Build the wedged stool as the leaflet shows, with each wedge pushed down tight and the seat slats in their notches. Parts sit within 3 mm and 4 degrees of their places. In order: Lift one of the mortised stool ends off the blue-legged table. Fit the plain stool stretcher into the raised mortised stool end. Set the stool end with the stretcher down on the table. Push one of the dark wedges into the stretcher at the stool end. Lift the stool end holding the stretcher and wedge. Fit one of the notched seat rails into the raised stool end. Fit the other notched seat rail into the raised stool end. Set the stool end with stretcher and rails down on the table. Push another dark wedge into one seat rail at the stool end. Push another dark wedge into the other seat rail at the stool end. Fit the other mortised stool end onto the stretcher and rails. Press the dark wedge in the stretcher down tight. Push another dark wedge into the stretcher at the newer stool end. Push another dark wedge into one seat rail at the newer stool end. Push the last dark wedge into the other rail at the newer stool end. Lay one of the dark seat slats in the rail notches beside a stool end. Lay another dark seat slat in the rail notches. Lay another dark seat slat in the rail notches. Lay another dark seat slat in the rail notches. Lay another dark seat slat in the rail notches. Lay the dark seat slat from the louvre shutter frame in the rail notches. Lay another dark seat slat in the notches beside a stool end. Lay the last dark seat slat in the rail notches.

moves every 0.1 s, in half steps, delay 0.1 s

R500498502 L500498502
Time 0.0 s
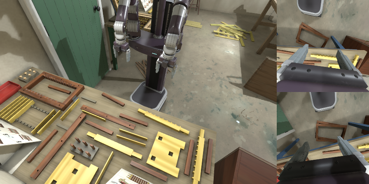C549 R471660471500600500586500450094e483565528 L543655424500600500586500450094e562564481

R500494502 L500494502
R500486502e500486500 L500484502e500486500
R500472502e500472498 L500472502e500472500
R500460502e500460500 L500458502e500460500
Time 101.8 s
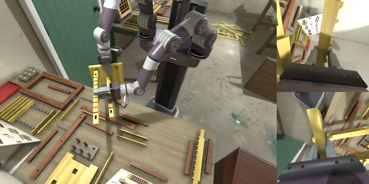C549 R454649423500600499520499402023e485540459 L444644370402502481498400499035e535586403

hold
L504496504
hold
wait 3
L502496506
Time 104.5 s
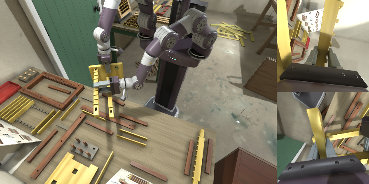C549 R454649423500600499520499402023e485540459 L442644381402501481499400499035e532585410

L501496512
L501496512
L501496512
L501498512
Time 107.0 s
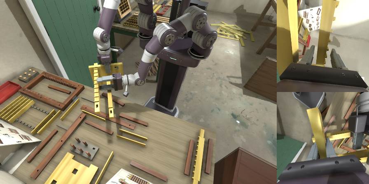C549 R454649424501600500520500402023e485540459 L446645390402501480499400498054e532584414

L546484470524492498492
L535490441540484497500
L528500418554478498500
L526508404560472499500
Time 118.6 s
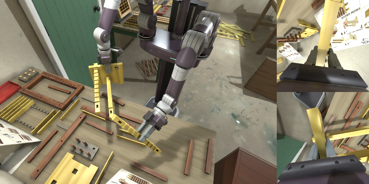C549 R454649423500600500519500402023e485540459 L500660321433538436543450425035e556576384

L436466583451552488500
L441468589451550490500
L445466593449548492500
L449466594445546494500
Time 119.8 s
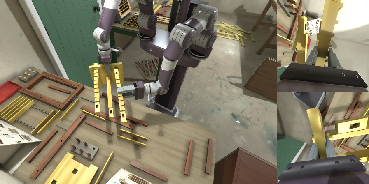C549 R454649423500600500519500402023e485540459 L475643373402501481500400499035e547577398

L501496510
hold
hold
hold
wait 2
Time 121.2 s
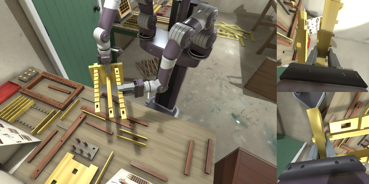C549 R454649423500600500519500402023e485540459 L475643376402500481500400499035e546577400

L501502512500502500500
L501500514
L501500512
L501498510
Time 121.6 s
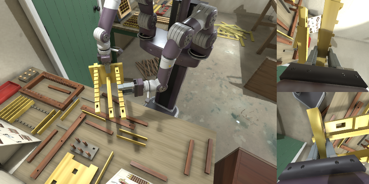C549 R454649423500600500519500402023e485540459 L474643378402500481500400499035e546577401

L501496510500500500500
L503496510
L503496510
L501496510
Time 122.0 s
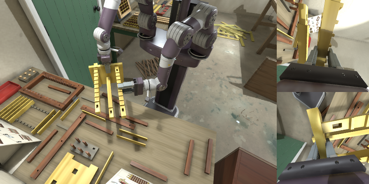C549 R454649423500600500520500402023e485540459 L474644380402501481499400499035e545577402

L499496512
L499498514
L501496514
L501496514
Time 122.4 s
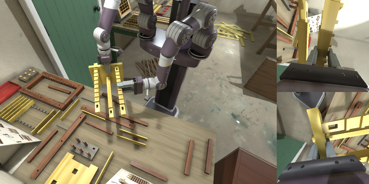C549 R454649423500600500519500402023e485540459 L473643382402501481499400499035e544577403

L501496514
L501496514
L501496512
L501498512
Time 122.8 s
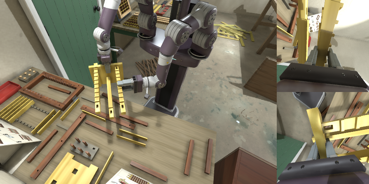C549 R454649423500600500520500402023e485540459 L473643385402501481499400500035e544576405

L501498512
L501498514
L501496514
L501496514
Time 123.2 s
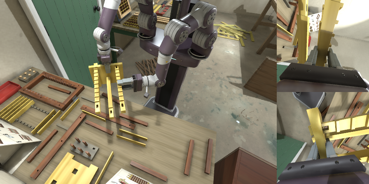C549 R454649423500600500519500402023e485540459 L473643387402501481499400499035e543576406

L501496512
L499496512
L499496514
L501496514
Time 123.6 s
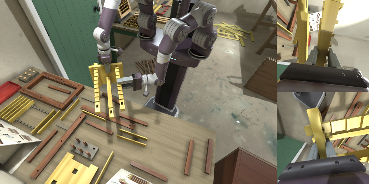C549 R454649423500600500520500402023e485540459 L472643389402501481499400500035e542576408

L501498512
L501498512
L501498514
L501498514
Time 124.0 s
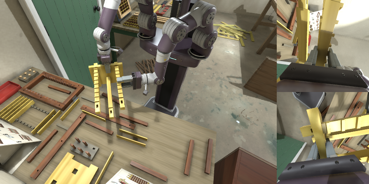C549 R454649423500600500519500402023e485540459 L472643391402501481499400500035e541576410

L501498514
L501498512
L501498510
hold
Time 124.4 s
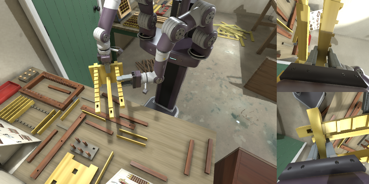C549 R454649424500600500520500402023e485540459 L471643394402501481499400499035e540576411

hold
hold
L502502504500502500519
L502508504
hold
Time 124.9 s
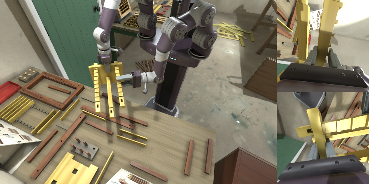C549 R454649424500600500520500402023e485540459 L471644394402501481499400499053e540576412

L504504502
hold
hold
hold
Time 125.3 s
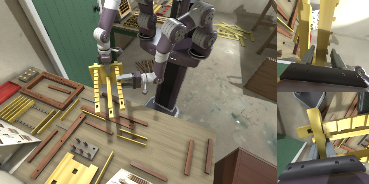C549 R454649423500600500519500402023e485541459 L471645394402501481499400499054e540577411

L510498501
L522498502
L541498505
L554500502502498498500
L555506486507492491500
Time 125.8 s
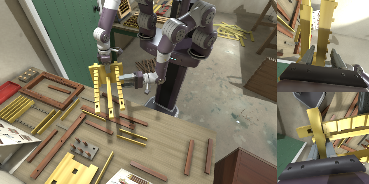C549 R454649423500600500519500402023e485541459 L475645395402501481499400499054e542577411

L547516460515486487500
R502496502496498500500 L544526426524476478500
R498498506496496500500 L546532396530466474500
R488502521498488504500 L557532383534458471500
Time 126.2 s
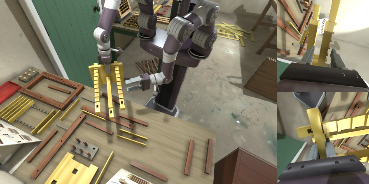C549 R454649424500600500520500402023e485541459 L485649386405513473490401488054e547573406

R475508538503478508500 L571530382536452471500
R463514561505466510500 L589526389536448473500
R454520580505458512500 L604522397536446475500
R447524591507452511500 L617518412538444477500
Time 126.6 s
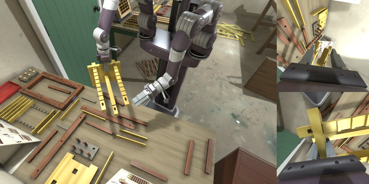C549 R449652431495600502535504406023e483541462 L499655362422540451479411459054e554565400

R445526595509448511500 L624514426540442479500
R447524593511446509500 L626510442543442483500
R451522588510446505500 L627506458545442486500
R452522582508450503500 L627504478545442488500
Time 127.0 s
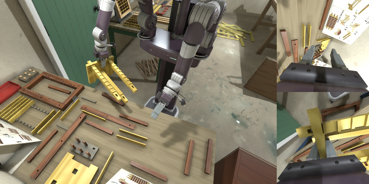C549 R437658450486599505567513427023e477543468 L523659346451565442490430430054e563555397

R454522574508454501500 L622500494546442492500
R464516557506464502500 L615492511546442496500
R477508540504476500500 L610486525546442498500
R492502521 L607480536546442498500
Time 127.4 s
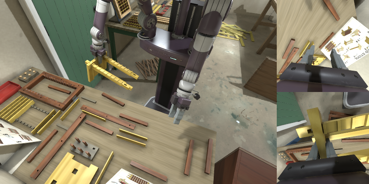C549 R427664465482598507587519454023e469546475 L548659343477585452520456412054e573547397

R499498508500496500500 L604478546544442498500
L601474554544442498500
R506496500498500498500 L599472560542440499500
L583466562538444497500
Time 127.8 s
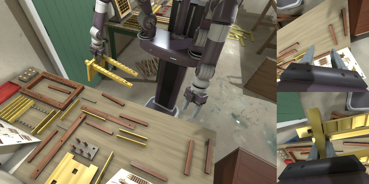C549 R425664468481598507589520459023e468547476 L568655352493597475555483418054e582539400

L565466559534452497500
R504496502500500498500 L544474545524466496500
L526484528516480497500
L513492513508490497500
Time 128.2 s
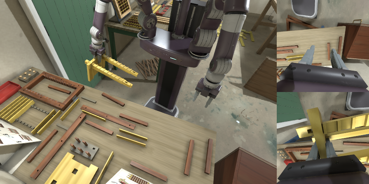C549 R426664468481598507589520459023e468547476 L582648363499600496580499440054e588534404

hold
hold
hold
hold
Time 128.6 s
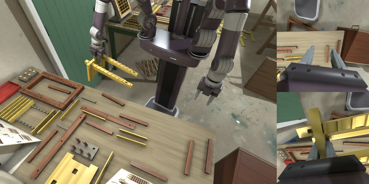C549 R425664468482598507589520459023e468547476 L583647365500600500582500443054e589533405

R504496502500500496500
L504500502
hold
R504494500498500500500 L502500500
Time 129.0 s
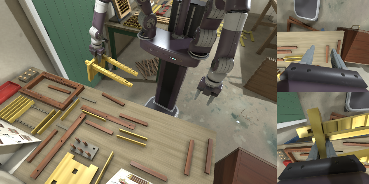C549 R425664468483598507589519459023e467547476 L583648365500600500582500443054e589533405

hold
hold
hold
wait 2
B500500504
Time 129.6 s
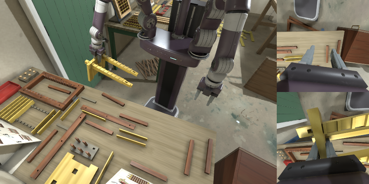C549 R426664468482598507589519459023e467547476 L583648365500600500582500443054e589533404

B499501509
B499501513
B499501514
B499501513
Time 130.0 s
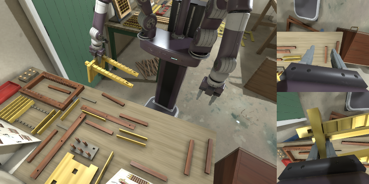C549 R426664464482598507590519462023e468547474 L587648365500600500584500445054e591533405

B499501509
hold
hold
B500500501
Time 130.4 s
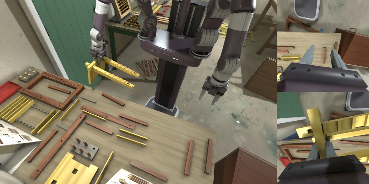C549 R427664461482598506591519463023e469547471 L590648366500600500585500447054e593533406

hold
B500500502
B500500503
B500500504
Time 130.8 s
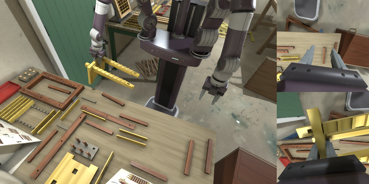C549 R427664461482598506591519464023e469547471 L590648366500600500585500448054e593533406

B500500504
B500500504
B500500505
B499500506
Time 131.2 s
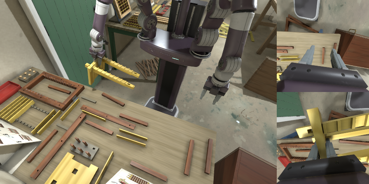C549 R427664459482598506592519465023e469547470 L592648366500600500586500449054e594533406

B499501506
R504496502 B500501506
B500500507
B499500508
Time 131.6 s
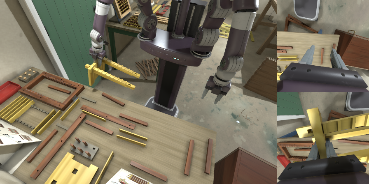C549 R428664457481598506592519467023e469547468 L594648367500600500587500450054e596533407

B499501508
B500501508
B500500508
B499500508
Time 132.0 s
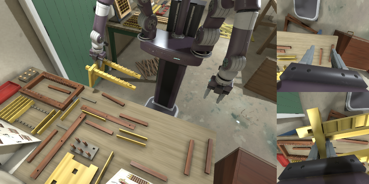C549 R429664454481598505593519469023e470547466 L597648368500600500588500452054e598533408

B499501509
B499501509
B500501509
B500500509
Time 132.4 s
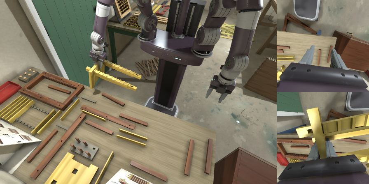C549 R430664450481598505594519471023e470547464 L600648369500600500589500455054e600533409

B499500510
B499501510
L502498504 B499501509
B499500509
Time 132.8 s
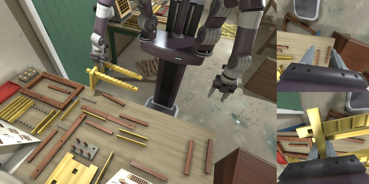C549 R431664447481598504595519474023e471547461 L603648370500600500590500457054e602533410

B499500509
B500501509
B500501509
B500501508
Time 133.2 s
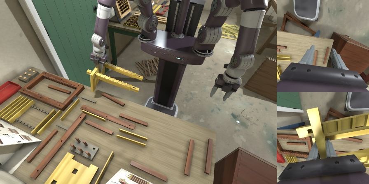C549 R432664443481598504595519476023e472547459 L607648371500600500591500459054e604533411

B499500508
B499500508
B499500508
B500501507
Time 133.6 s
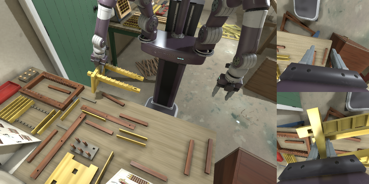C549 R434664440481598503596519479023e473547457 L610648373500600500592500462054e606533412

B500501506
B500501506
B499500506
B499500505
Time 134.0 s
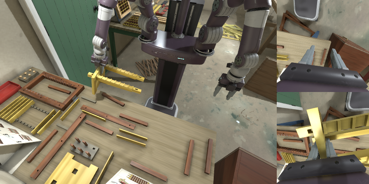C549 R435664438481598503596519480023e474547455 L612648373500600500593500463054e608533413

B500500504
B500500504
B500500504
B500500503
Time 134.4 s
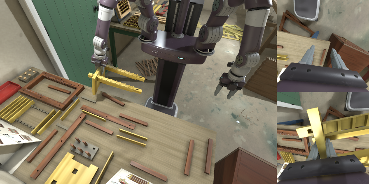C549 R435664436481598503596519482023e474547454 L613648374500600500594500465054e609533414

B500500502
hold
B500500501
hold
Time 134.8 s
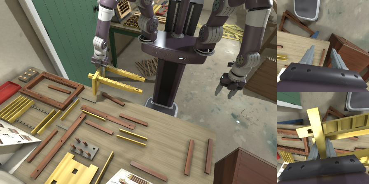C549 R436664436481598503596519482023e474547454 L614648374500600500594500465054e609533414

B500501504
B499501508
B499501512
B499501513
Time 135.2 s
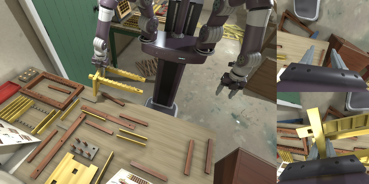C549 R437664434481598502597519484023e475547453 L616648375500600500594500467054e610533415

B499501512
B499500510
hold
hold
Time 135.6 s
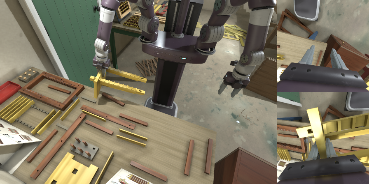C549 R439664430481598502597519487023e476547450 L620648377500600500595500470054e613533417

B500500500
B500500501
B500501502
B500501503
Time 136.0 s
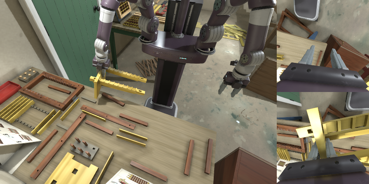C549 R439664430481598502597519487023e476547450 L620648377500600500595500470054e613533417

B500500503
B500500504
B500500505
B499500505
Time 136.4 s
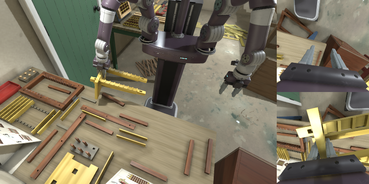C549 R439664428481598501597519488023e477547449 L621648378500600500596500471054e614533417

B499500505
B500501506
B500501507
B499500507
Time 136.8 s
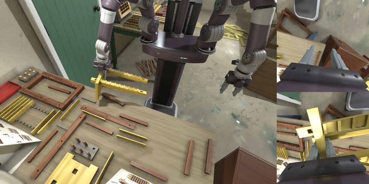C549 R441664426481598501598519490023e478547447 L623648379500600500596500472054e615533418

B499500507
B500501508
B500501508
B499500508
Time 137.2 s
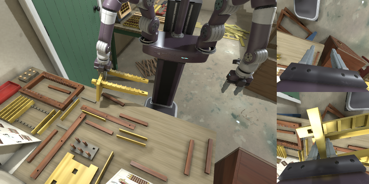C549 R442664424481598501598519492023e479547446 L626648380500600500597500475054e617533419

B499500508
B500501509
B500501509
B499500509
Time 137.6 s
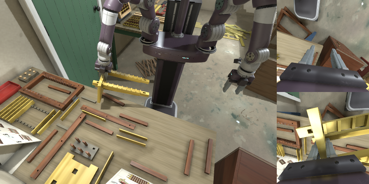C549 R444664421481598500598519494023e480547444 L628648382500600500597500477054e619533421

B499500509
B499501510
B499501510
B500501509
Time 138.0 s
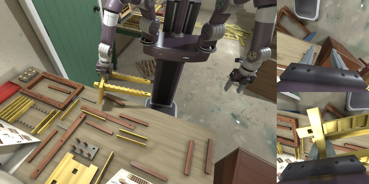C549 R446664418481598500598519497023e481547442 L631648384500600500598500480054e621533423

B500500509
B499500509
B499501509
B500501509
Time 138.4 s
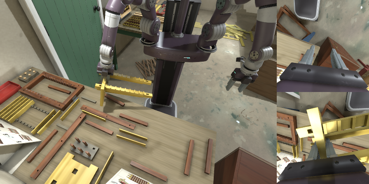C549 R448664414481598499598519500023e483547439 L634648386500600500598500482054e622533424

B500501509
B499500508
B499500507
B499500507
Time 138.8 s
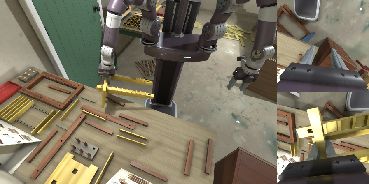C549 R450664412481598499598519502023e484547437 L637648388500600500599500485054e624533426

B500501507
B500501507
B500500507
B499500506
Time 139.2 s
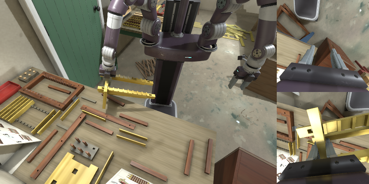C549 R452664410481598498598519504023e485547436 L639648389500600500599500487054e626533427

B499500505
B500501504
B500501504
B500500504
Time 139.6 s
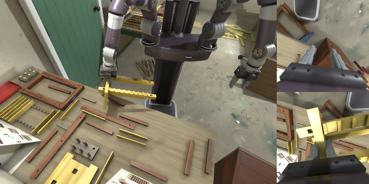C549 R453664408481598498598519505023e486547435 L640647391500600500599500488054e626533428

B500500503
B500500502
B500500502
hold
